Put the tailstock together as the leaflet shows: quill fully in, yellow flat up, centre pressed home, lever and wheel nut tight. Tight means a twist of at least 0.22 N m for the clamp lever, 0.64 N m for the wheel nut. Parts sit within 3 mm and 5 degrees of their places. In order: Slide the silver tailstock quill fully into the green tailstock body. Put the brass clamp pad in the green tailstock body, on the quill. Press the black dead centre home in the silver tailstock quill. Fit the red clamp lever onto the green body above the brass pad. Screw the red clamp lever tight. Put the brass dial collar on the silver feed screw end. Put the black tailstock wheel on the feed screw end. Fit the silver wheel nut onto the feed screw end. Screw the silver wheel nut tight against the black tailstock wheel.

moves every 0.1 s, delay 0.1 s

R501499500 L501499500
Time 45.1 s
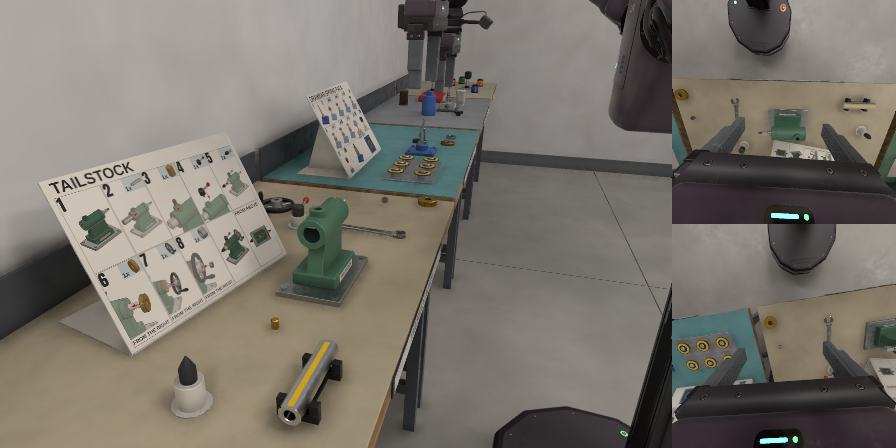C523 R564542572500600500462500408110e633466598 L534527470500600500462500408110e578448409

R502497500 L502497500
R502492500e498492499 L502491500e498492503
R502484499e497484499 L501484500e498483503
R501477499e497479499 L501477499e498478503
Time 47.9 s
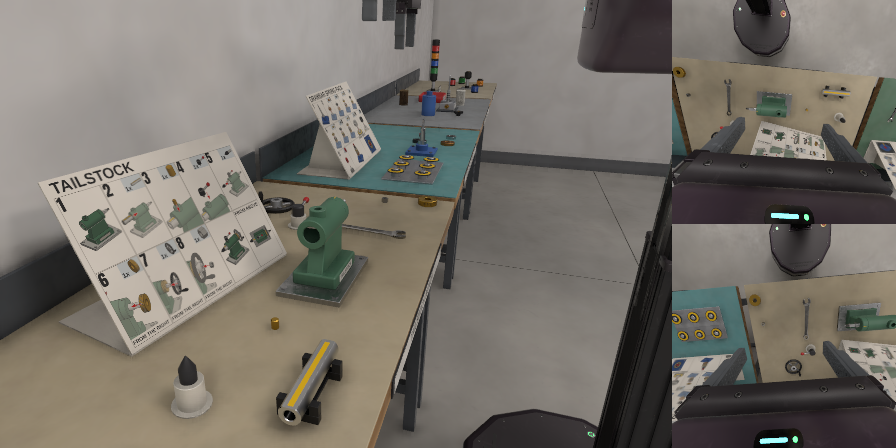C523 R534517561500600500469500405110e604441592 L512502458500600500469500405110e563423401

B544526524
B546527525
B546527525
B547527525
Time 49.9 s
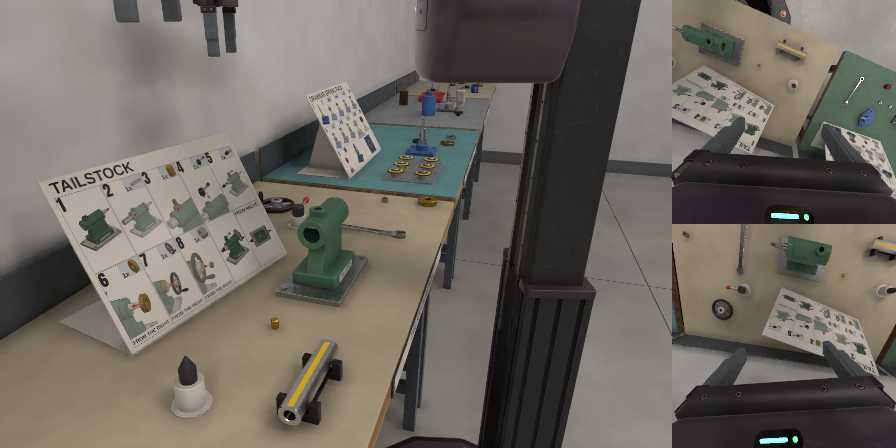C523 R442517507500600500494500400110e500440554 L447502402500600500494500400110e509423358

hold
hold
hold
L501499498
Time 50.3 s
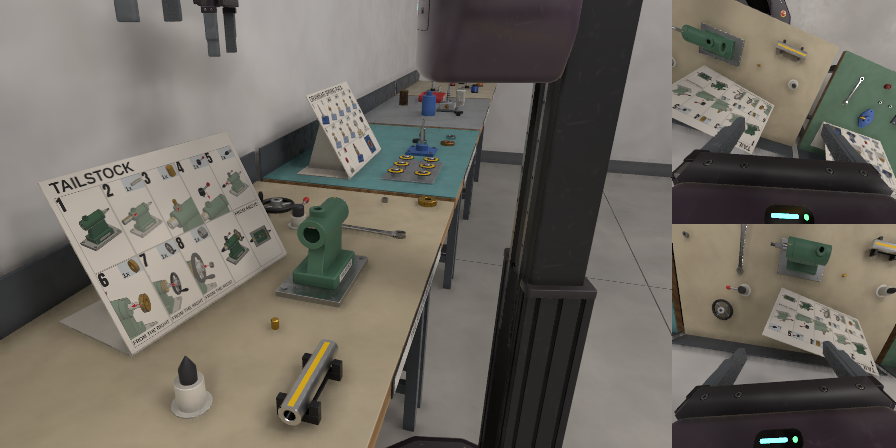C523 R442517507500600500494500400110e499441554 L446502401500600500494500400110e509423358

L502497495500501501500
L501496490501502502500
L499495485501502503500e508499495
L497494480501503504500e511499494
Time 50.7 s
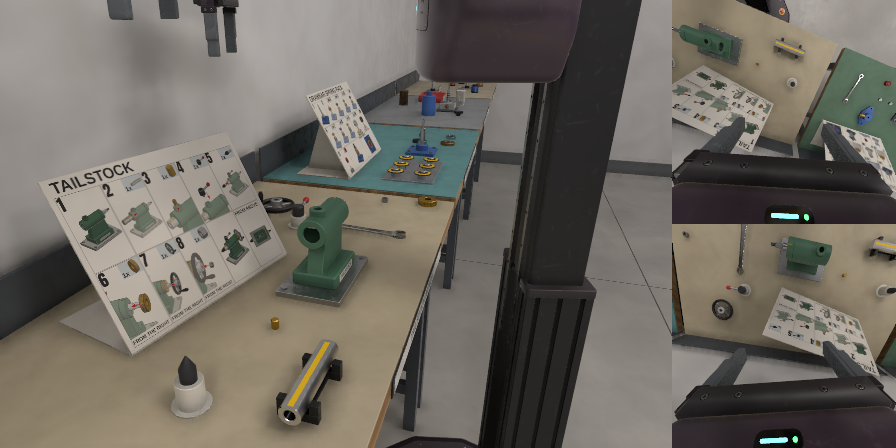C523 R442517507500600500494500400110e499440554 L446501398498600501492501400110e510423356

L496494475502504504500e513501491
L497494471503505505500e516502488
L498494469503505506500e519503486
L500495467503506506500e520505485
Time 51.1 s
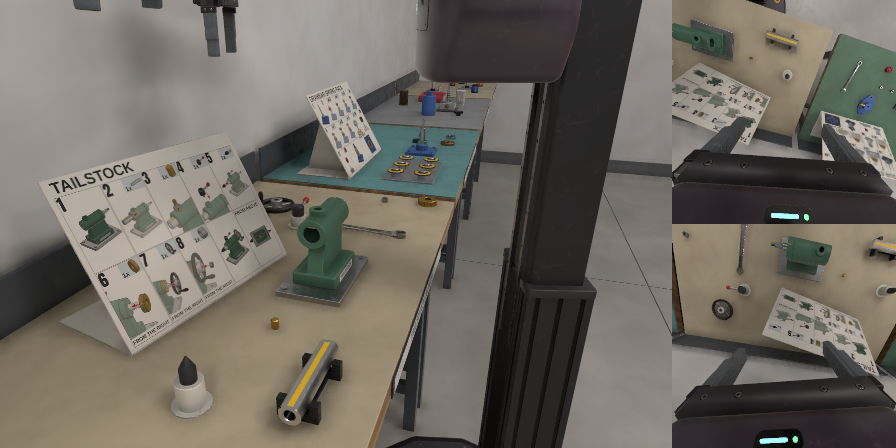C523 R442517507500600500494500400110e499440554 L444498387492600505485504401110e518424351

L501496466503508507500e521508484
L502498466503509508500e523511483
L503502466504510508500e523515482
L504506469504512509500e522518482
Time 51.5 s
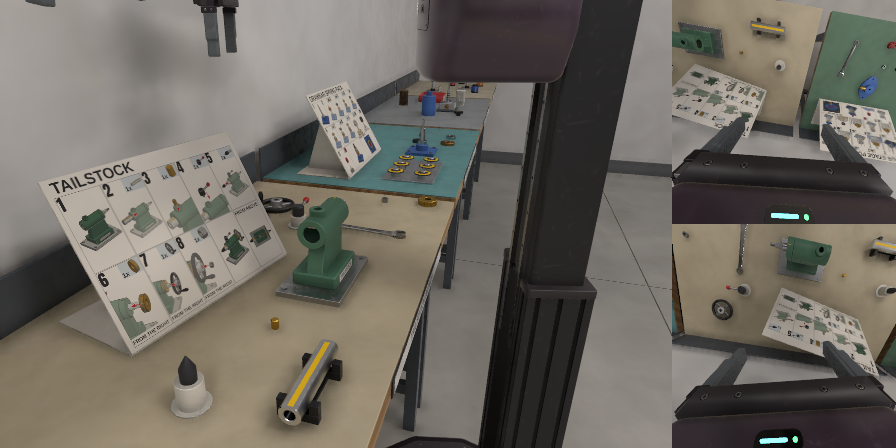C523 R442517507500600500494500400110e499440554 L444497372482598512472507404110e529428343

L504510473504514509500e521521482
L503513478505515510500e518525482
L502517484505516511500e516528483
L501520492504518512500e513531484
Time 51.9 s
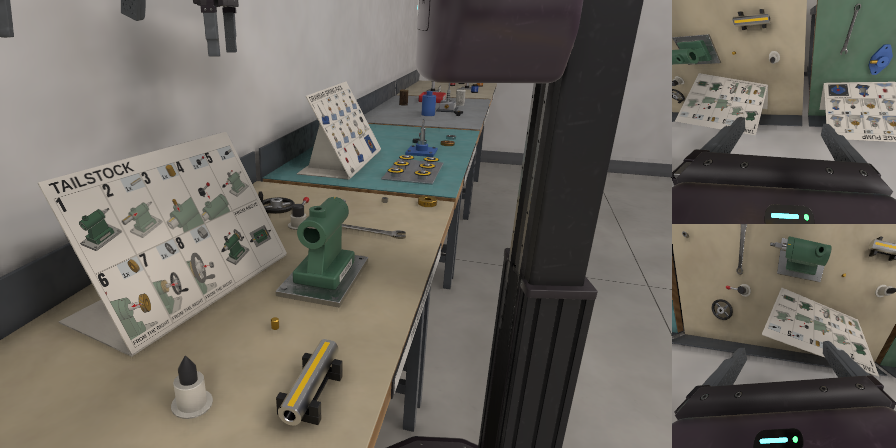C523 R442517507500600500494500400110e499441554 L444503360472593526450509414110e539438334

L500522500504520513500e509533485
L498524508504521513500e504534486
L499530512503521512500e498534489
L506540512502519507500e494531492
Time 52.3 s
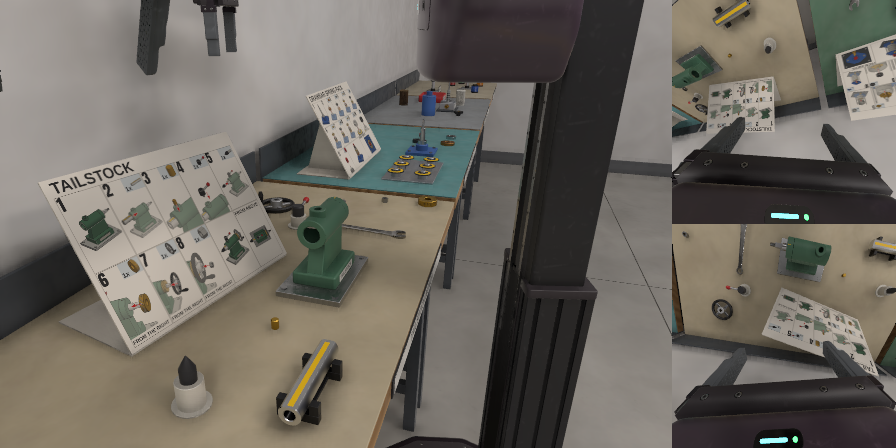C523 R442517507500600500494500400110e499440554 L443513360465584541425502434110e545453328

L514549510501518502500e492529493
L520553510500518500500e490525495
L524552512500518499500e490522496
L526550514501518499500e489523497
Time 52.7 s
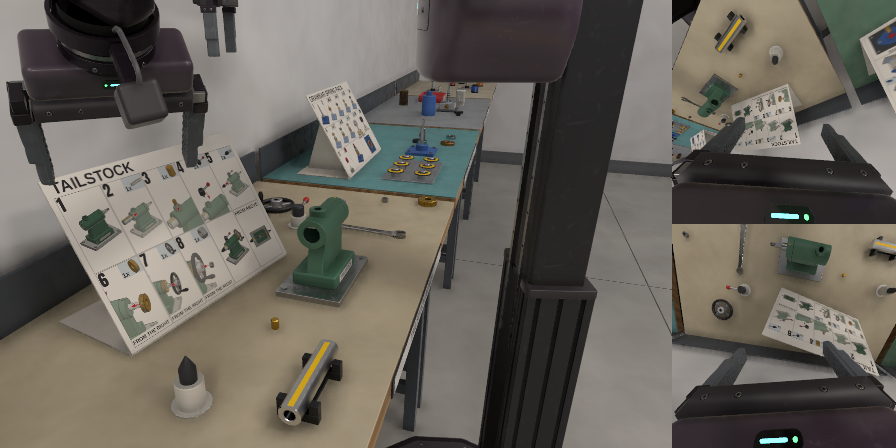C523 R442517507500600500494500400110e499440554 L449535365476582552410500457110e543464325

L527547516501519499500e487523497
L527543517501519500500e487518498
L528540517502518500500e487515499
L529536517502517499500e486516500
